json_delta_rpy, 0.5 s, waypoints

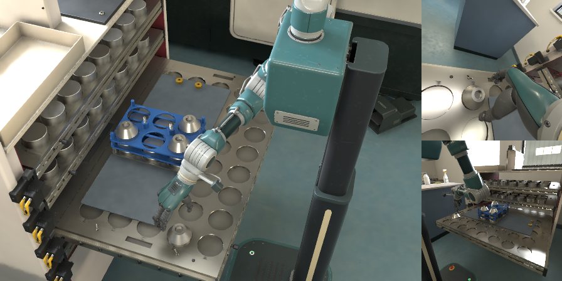R 328 158 88, 0 0 -100, 58 82 0, 85, tips 15 -3 125, 24 97 125, 7 97 125, -10 40 66, -22 39 59. Base. Camera -23 999 1394, 19 -66 -73, -96 -29 1

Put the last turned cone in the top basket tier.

{"arm": {"position": {"x": -10.1, "y": 9.9, "z": -29.5}, "rotation": {"roll": 0.5, "pitch": 0.2, "yaw": 3.4}, "grip": 0.89, "thumb": {"thumb_x": 0.0, "thumb_y": -0.9, "thumb_z": 0.0}, "middle": {"middle_x": 0.0, "middle_y": 0.2, "middle_z": 0.0}, "ring": {"ring_x": 0.0, "ring_y": 0.0, "ring_z": -0.7}, "little": {"little_x": 0.3, "little_y": 0.2, "little_z": -1.1}}, "base": {"forward": -0.1, "left": -0.3, "turn_left": 0.0}}
